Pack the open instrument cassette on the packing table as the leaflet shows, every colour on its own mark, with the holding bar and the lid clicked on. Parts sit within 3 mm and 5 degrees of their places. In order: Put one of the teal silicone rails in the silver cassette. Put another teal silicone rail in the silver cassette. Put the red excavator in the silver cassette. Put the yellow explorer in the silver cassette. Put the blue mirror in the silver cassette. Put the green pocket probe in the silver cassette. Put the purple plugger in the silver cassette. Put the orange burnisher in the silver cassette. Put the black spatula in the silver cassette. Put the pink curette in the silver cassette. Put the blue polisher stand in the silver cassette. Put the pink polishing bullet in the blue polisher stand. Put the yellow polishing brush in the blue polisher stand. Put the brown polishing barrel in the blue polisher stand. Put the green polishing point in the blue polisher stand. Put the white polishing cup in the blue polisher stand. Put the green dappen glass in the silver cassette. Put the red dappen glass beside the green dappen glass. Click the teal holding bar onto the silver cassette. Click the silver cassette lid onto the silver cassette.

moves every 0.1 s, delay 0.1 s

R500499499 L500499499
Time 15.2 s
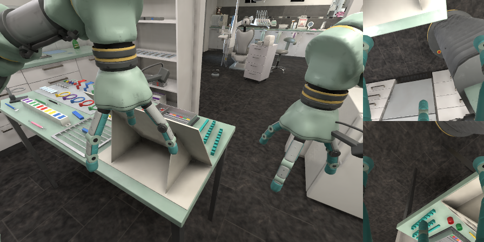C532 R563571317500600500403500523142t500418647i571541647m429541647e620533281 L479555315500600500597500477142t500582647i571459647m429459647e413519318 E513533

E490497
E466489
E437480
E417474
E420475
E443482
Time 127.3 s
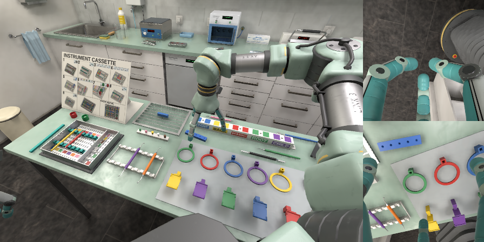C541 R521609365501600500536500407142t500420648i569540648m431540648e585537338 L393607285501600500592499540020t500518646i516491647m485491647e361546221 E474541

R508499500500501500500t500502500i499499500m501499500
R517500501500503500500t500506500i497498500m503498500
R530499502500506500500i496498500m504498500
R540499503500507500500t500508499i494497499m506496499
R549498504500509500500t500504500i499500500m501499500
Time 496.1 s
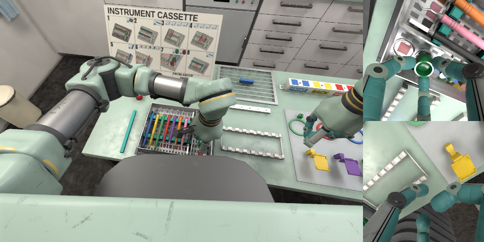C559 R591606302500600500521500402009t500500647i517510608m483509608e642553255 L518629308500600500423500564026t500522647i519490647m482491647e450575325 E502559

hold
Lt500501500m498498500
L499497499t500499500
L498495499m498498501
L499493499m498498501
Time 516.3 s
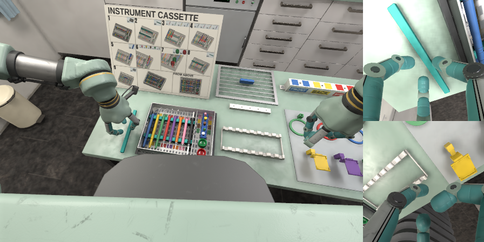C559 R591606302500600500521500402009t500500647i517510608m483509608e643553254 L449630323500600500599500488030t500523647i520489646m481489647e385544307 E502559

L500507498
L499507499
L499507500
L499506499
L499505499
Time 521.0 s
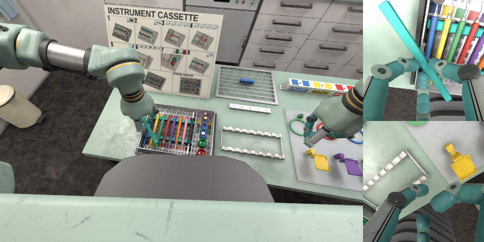C559 R591606302500600500521500402009t500500647i517510608m483509608e643553254 L468621321500600500585500552014t500517647i513493646m489493646e400546318 E502559

L518499498500479499500
L518499498500479500500
L518500498500479500500
L518500498500480500500
L518499498501480500500
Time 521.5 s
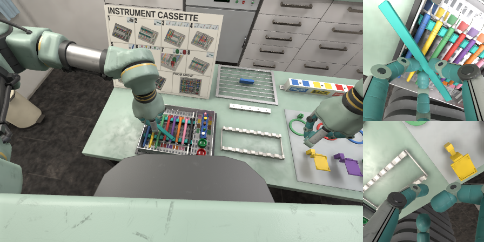C559 R591606302500600500521500402009t500500647i517510608m483509608e643553254 L476622321500600499565500576014t500517647i513493646m489493646e407550321 E502559

L518499498501480500500
L518499497500479500500
L518499497500479500500
L518500497500480500500
L516503498500482500500
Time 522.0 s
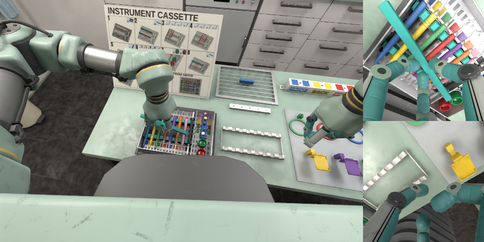C559 R591606302500600500521500402009t500500647i517510608m483509608e643553254 L484622320500600500540500592014t500517647i513493646m489493646e414554324 E502559

L514505499500485499500
L510508500500488499500
L506509499501491500500
L503506499
hold
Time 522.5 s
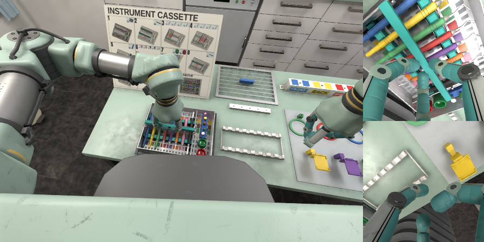C559 R591606302500600500521500402009t500500647i517510608m483509608e642553254 L489625320500600500521500598014t500517647i513493646m489493646e420558325 E502559

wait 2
L499499499
hold
L498500500
L498502500500499500500
L498503500
L498504500
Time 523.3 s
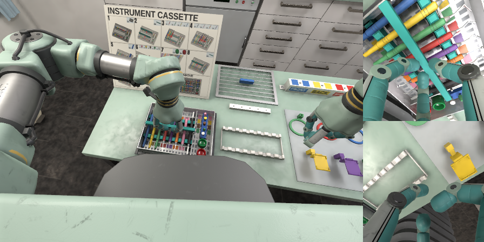C559 R591606302500600500521500402009t500500647i517510608m483509608e642553254 L490626320500600500520500598014t500517647i513493646m489493646e420559326 E502559

L499504500
L499504500
L500504499
L500503499
L500503498
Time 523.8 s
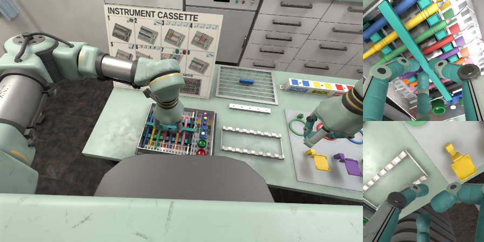C559 R591606302500600500521500402009t500500647i517510608m483509608e643553254 L490628321500600500519500598014t500517647i513493646m489493646e420560325 E502559

hold
L499499499
L499498499
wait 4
L499498499
L499497499
hold
L499496498
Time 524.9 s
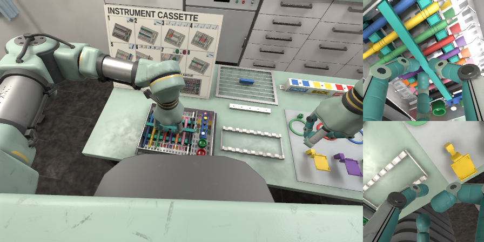C559 R591606302500600500521500402009t500500647i517510608m483509608e643553254 L490628320500600500519500598014t500517647i513493646m489493646e421561325 E502559

hold
L499497499
L499498499i497501499m503502498
hold
hold
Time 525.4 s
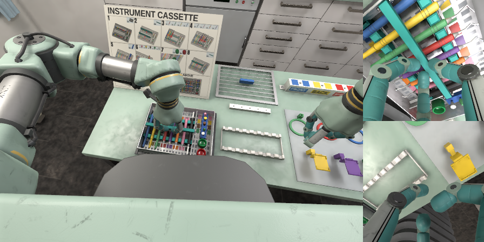C559 R591606302500600500521500402009t500500647i517510608m483509608e643553254 L490628320500600500519500598013t500517647i513494645m490494646e420560325 E502559

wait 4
L498500498
hold
hold
L498499498t500495498i498502499m503503498
L498498498t500496498
L498495498t500499500i499500500m501501500
L498491499t500501500i501499500m499499500
L493477499500501499500t500502500i503498501m497498501
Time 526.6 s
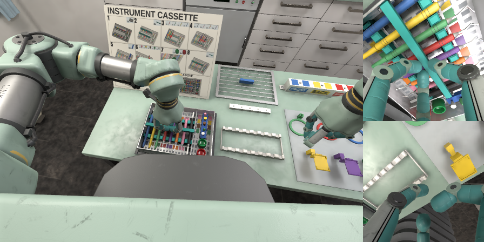C559 R591606302500600500521500402009t500500647i517510608m483509608e642553254 L489627320500600500519500598008t500516647i510494644m492495645e420560325 E502559

L486464500500503499500t500502500m495497501
L471463498500507499500t500510500i511494501m488493501
L458472497500512500500t500504500i506497501m493497501
L447482496499515500500t500510500i512494501m488494501
L444485497499516500500t500503500i505497501m495497501
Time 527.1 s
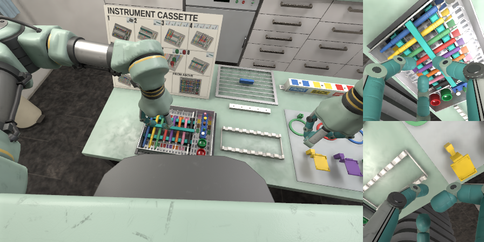C559 R591606302500600500521500402009t500500647i517510608m483509608e642553254 L482616320500600500526499597026t500523647i518490646m483490646e411552323 E502559

L443487498499515500500t500511500i511494501m489494501
L443488499500515500500t500503500i503498500m496498500
L443488498500516500500t500508500i508495500m492495500
L443486499500516500500t500503500i503498500m497498500
L443486498500516500500t500507500i506496500m494496500
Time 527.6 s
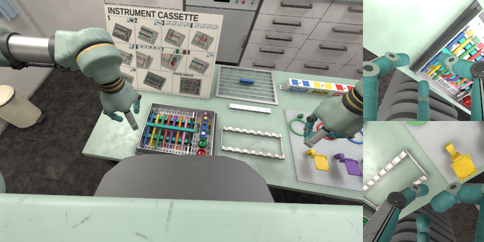C559 R591606302500600500521500402009t500500647i517510608m483509608e643553254 L456610319501600500549500587051t500534647i529483647m472483647e389545310 E502559

L443486498500515501500t500503500i503498500m497498500
L443486497500516501500t500505500i505497500m495497500
L444486497500516501500
L448486497500514500500t500504500i504498500m496498500
L455487497500512500500t500503500m497498500
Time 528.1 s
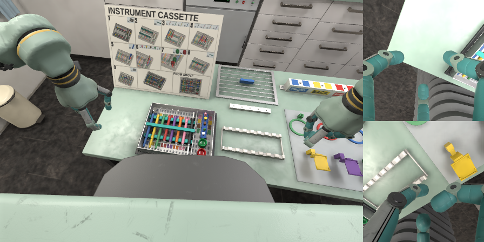C559 R591606302500600500521500402009t500500647i517510608m483509608e643553254 L432605319501600500568500573064t500540647i535480647m466480647e370540290 E502559

L465490497500509500500i502499500
L475492498500507500500
L486495499500504501500m499500500
hold
hold
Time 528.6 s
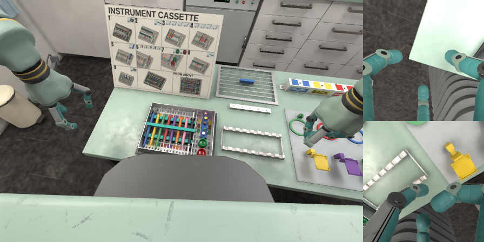C559 R591606302500600500521500402009t500500647i517510608m483509608e643553255 L420601319501600500576500565069t500543647i537479647m463478647e363539277 E502559

hold
L500499499500500500500
R499499499
R493500500500501500500
R486502502500502500500
R476504504500504500500
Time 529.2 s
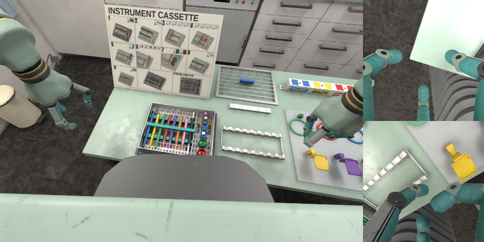C559 R591606302500600500521500402009t500500647i517510608m483509608e643553255 L420601319500600499576500565069t500543647i537479647m463479647e363539277 E502559

R468506506500505500500 L500499499
R460507507500506500500
R455507507500507500500
R452507507500507500500
R452507507500508500500
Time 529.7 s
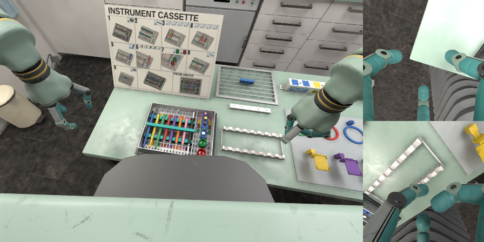C559 R577609305500600500514500401009t500500647i517510608m483509608e638559270 L420601319500600499576500565069t500543647i537479647m463479647e363539277 E502559

R452508508500508500500
R452508509500508500500
R451509509500507500500
R450509509500507500500
R450508509501507501500
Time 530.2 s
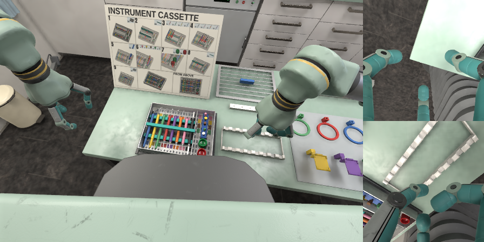C559 R557613309501600500502500400009t500500647i517510608m483509608e623567291 L420601318500600499576500565069t500543647i537479647m463479647e363539277 E502559

R450507508501508501500
R452508507501508501500e456509533
R454509506500507500500
R456510507500506500500e458504527
R457511506500506500500e459503524
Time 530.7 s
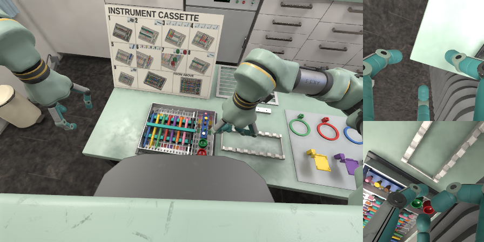C559 R536617313501600500491500400009t500500647i517510608m483509608e604572307 L420601318500600499576500565069t500543647i537479647m463479647e363539277 E502559

R461513506
R468514505
R480514504
R490513502
R498509500
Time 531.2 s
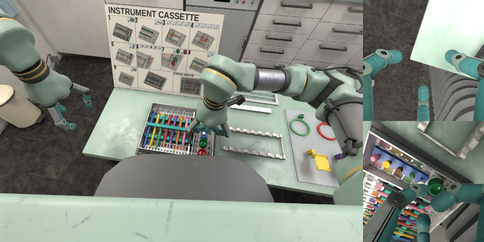C559 R520623315501600500486500401009t500500647i517510608m483509608e589574315 L420601318500600499576500565069t500543647i537479647m463479647e363539277 E502559

hold
hold
hold
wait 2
R501500499
hold
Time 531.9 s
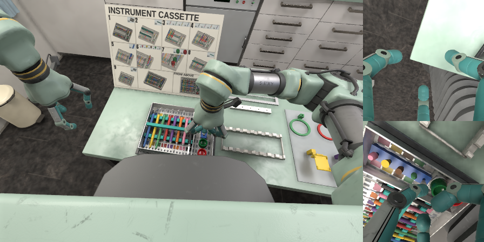C559 R520625316501600500486500401009t500500647i517510608m483509608e589576314 L420601318500600499576500565069t500543647i537479647m463479647e363539277 E502559

R500501499
R500501499
R500502499e500498500
hold
R501501499e502493501
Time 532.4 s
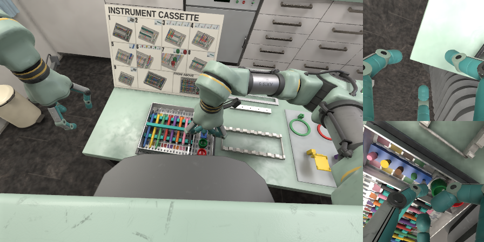C559 R519626316501600500486500401009t500500647i517510608m483509608e589576314 L420601318500600499576500565069t500543647i537479647m463479647e363539277 E502559

hold
R501501499
hold
hold
R501499499
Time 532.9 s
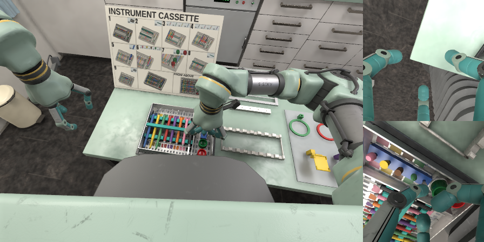C559 R519627316501600500486500401010t500501646i517510608m483509608e589575315 L420602318500600499576500565069t500543647i537479647m463479647e363539277 E502559

hold
hold
Rt500498501
hold
hold
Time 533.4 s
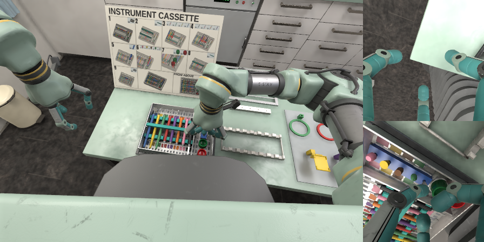C559 R519627316501600500486500401010t500501646i517510608m483509608e589575315 L420602318500600499576500565069t500543647i537479647m463479647e363539277 E502559

hold
R501499499t500499501
hold
hold
R500499500
hold
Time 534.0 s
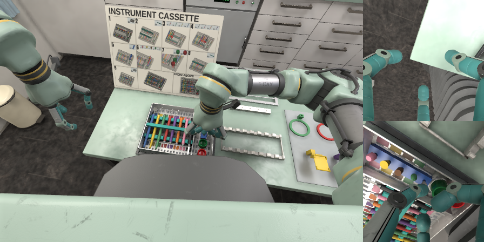C559 R519627316501600500486500401009t500500647i517510608m483509608e589575315 L420602318500600499576500565069t500543647i537479647m463479647e363539277 E502559

hold
R501500500
Rt500498501
hold
hold
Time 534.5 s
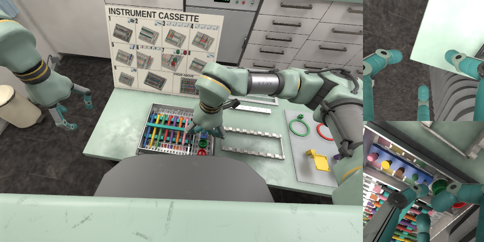C559 R519627316501600500486500401010t500500647i517510608m483509608e589575315 L420602318500600499576500565069t500543647i537479647m463479647e363539277 E502559

hold
R501499499
hold
R502499499
R502499498
R502499497
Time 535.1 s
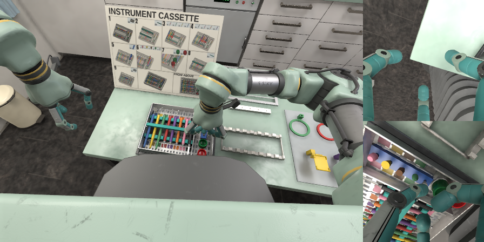C559 R519627316501600500486500401009t500500647i517510608m483509608e589575315 L420602318500600499576500565069t500543647i537479647m463479647e363539277 E502559

hold
R501499497
R501499497
R502499497
hold
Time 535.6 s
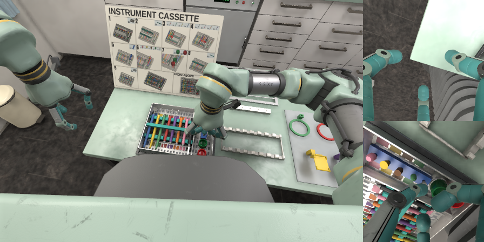C559 R520627316501600500486500401010t500499647i517510608m483509608e589575315 L420602318500600499576500565069t500543647i537479647m463479647e363539277 E502559

Rt500500501
Rt500501500
R501500499
hold
Rt500499500
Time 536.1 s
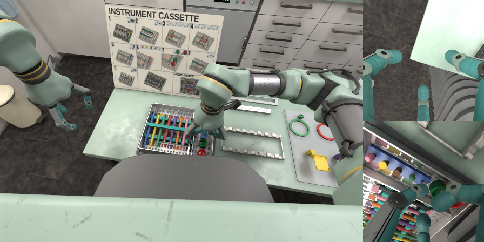C559 R520627315501600500486500401009t500500647i517510608m483509608e589575314 L420602318500600499576500565069t500543647i537479647m463479647e363539277 E502559

Rt500499500
hold
Rt500499500
hold
hold
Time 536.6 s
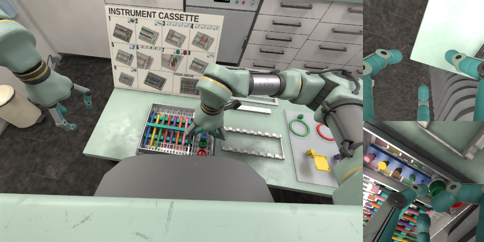C559 R520627315501600500486500401009t500500647i517510608m483509608e589575314 L420602318500600499576500565069t500543647i537479647m463479647e363539277 E502559

R502499499
hold
hold
hold
R501498499
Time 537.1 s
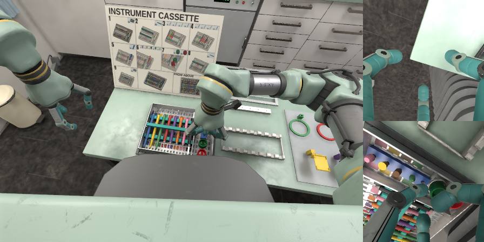C559 R520627315501600500486500401009t500500647i517510608m483509608e590575314 L420602318500600499576500565069t500543647i537479647m463479647e363539277 E502559

R501497499
R501496499
R501494499
R501493499t500501500
R501493500
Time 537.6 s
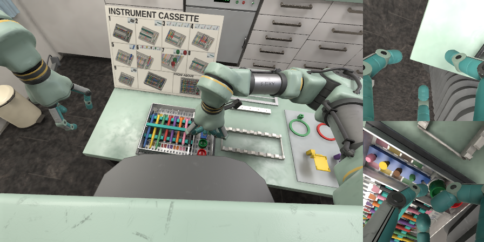C559 R520626315501600500486500401010t500499647i517510608m483509608e590575314 L420602318500600499576500565069t500543647i537479647m463479647e363539277 E502559

R501495502
R502497504
R502498506
R503498506
R503498506
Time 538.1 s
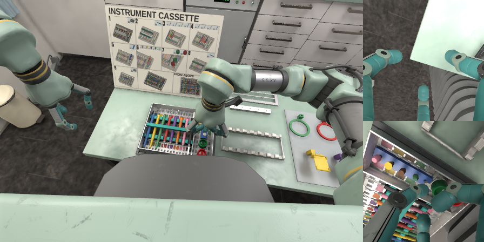C559 R520625317501600500486500401010t500500647i517510608m483509608e590573315 L420602318500600499576500565069t500543647i537479647m463479647e363539277 E502559

R503499505
R503500505
R503500505
R503501505
R502501503
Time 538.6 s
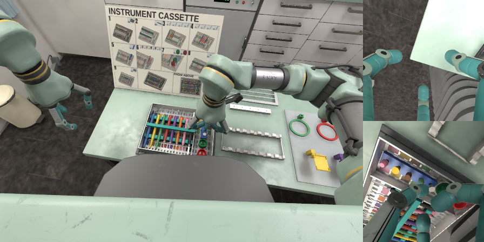C559 R521625320501600500486500401010t500500647i517510608m483509608e591573315 L420602318500600499576500565069t500543647i537479647m463479647e363539277 E502559

R501502501
R501502499
hold
hold
hold
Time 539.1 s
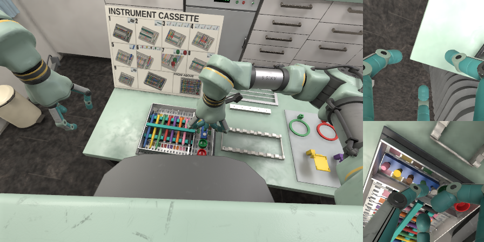C559 R522626321501600500486500401010t500500647i517510608m483509608e591573314 L420602318500600499576500565069t500543647i537479647m463479647e363539277 E502559

R500499499
hold
R500499498
R501500497
R501501497
hold
R501501498
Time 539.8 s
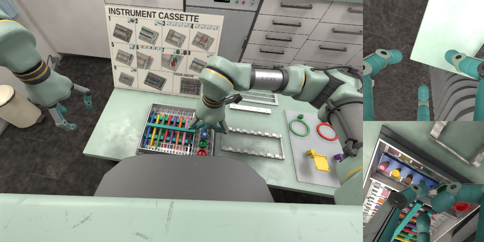C559 R521627320501600500486500401010t500500647i517510608m483509608e591573314 L420602318500600499576500565069t500543647i537479647m463479647e363539277 E502559

hold
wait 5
R501500499
hold
hold
hold
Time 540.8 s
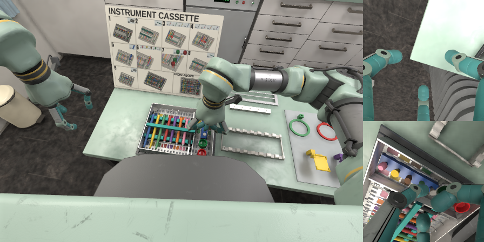C559 R521627320501600500486500401010t500500647i517510608m483509608e591574314 L420602318500600499576500565069t500543647i537479647m463479647e363539277 E502559

R500499499
hold
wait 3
R501500499
hold
hold
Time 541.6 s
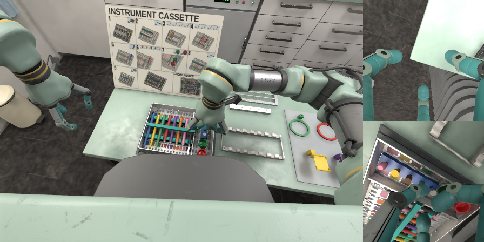C559 R521627320501600500486500401010t500500647i517510608m483509608e591574314 L420602318500600499576500565069t500543647i537479647m463479647e363539277 E502559

hold
R501500499
hold
hold
Rt500499500
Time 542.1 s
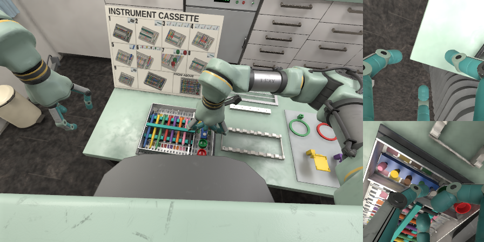C559 R521628320501600500486500401010t500501646i517510608m483509608e591574314 L420602318500600499576500565069t500543647i537479647m463479647e363539277 E502559

hold
hold
Rt500499501
R500499499
hold
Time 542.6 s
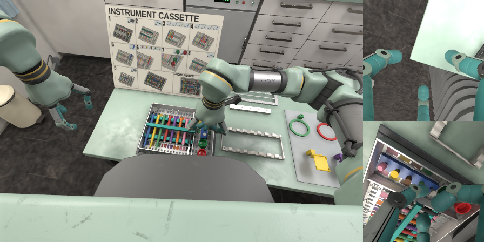C559 R521628320501600500486500401010t500501646i517510608m483509608e591574314 L420602318500600499576500565069t500543647i537479647m463479647e363539277 E502559

Rt500498501
hold
R500500500
hold
R499500500
